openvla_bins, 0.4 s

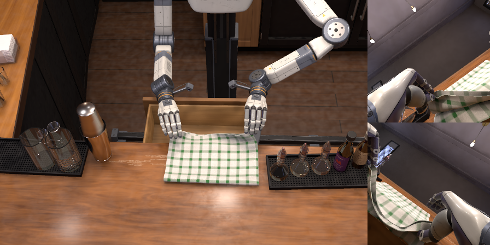R -22 43 1694, 20 98 -2, 6 -3 -100, 64, tips 15 5 124, 21 83 125, 4 86 125, -12 89 122, -27 85 109. L 228 27 1645, -14 99 -5, 18 7 98, 0, tips 14 -38 126, 20 -52 126, 2 -51 127, -13 -47 122, -27 -49 109. Base. Camera 2453, -7 -61 -79

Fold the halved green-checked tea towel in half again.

127 128 132 125 129 128 136 128 132 128 128 123 128 128 123 128 128 123 128 128 121 128 128 128 128 128 128 128 0 128 128 128 128 128 128 128 128 128 128 128 128 128 128 128 128 128 128
